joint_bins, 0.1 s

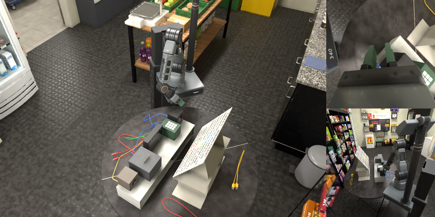R joints 40 12 139 50 59 6, 331 -67 227, 24 65 -72, 95 0 31, 24. Torso joints 520. Base. Camera 1545 -642 1535, -66 24 -72, 33 94 1

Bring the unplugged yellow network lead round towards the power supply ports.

112 127 123 123 119 144 65 128 128 128 128
